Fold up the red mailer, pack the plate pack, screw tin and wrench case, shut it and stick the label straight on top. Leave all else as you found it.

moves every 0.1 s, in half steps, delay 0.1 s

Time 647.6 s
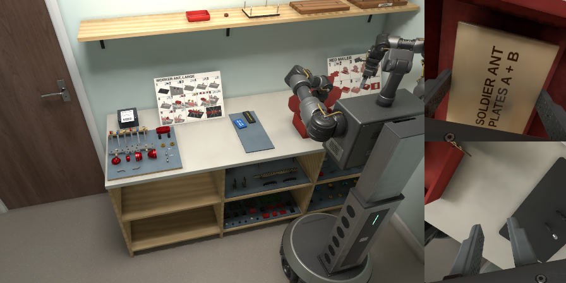C542 R726752656490600498548507588030e780671620 L655804628500600500477500597100e609705601

hold
hold
hold
L500500500
L500506500
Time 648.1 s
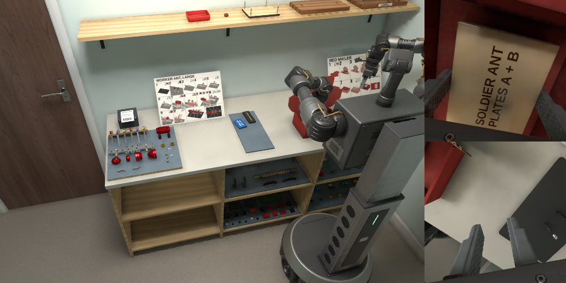C542 R726752656490600498548507588030e780671620 L655805628500600500477500597100e609705601

L498512501
L498514501
L499512498
L499512498
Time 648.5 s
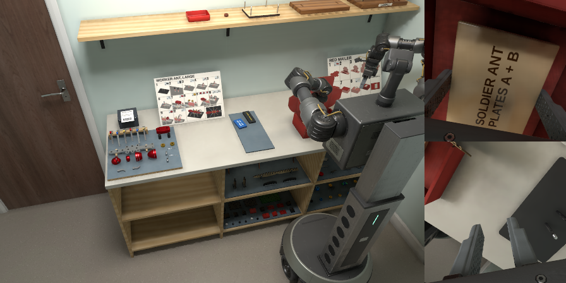C542 R726752656490600498548507588030e780671620 L655807629500600500477500597100e609707601

L500510500
L500508500
L500498500
hold
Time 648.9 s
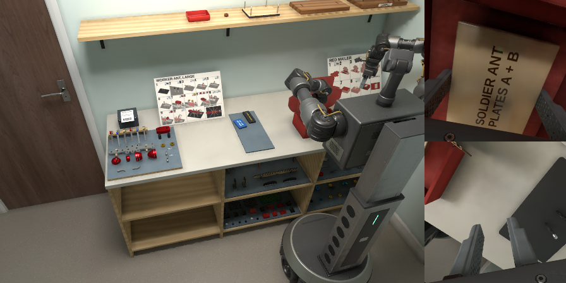C542 R726752656490600498548507588030e780671620 L655809629500600500477500597100e610709601

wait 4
L500500500500500500514
hold
hold
L501498497501502502500
